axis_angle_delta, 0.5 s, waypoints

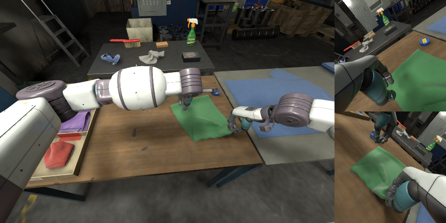R 499 -372 872, -10 -2 -99, 94 33 -10, 0, tips 23 50 152, 29 71 155, 6 68 153. L 646 -141 913, -4 -1 -100, -100 1 4, 19, tips 21 -38 153, 30 -78 154, 6 -78 154. Base. Head -6 50. Camera 205 -8 1407, 63 -6 -77, -10 -100 0

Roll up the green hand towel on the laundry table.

right position: -2.6 -1.1 -2.4; rotation: 0.00 -1.00 -0.02 1.7; thumb: 0.1 2.3 -1.0; index: -0.1 -1.8 -0.7; middle: 0.1 -0.7 -0.3
left position: 3.1 0.6 -1.9; rotation: 0.07 -1.00 -0.01 2.0; gripper: 4.2; thumb: 0.0 1.3 0.0; index: 0.0 -1.3 0.0; middle: 0.0 -1.3 0.0
base: 0.0 0.0 0.0
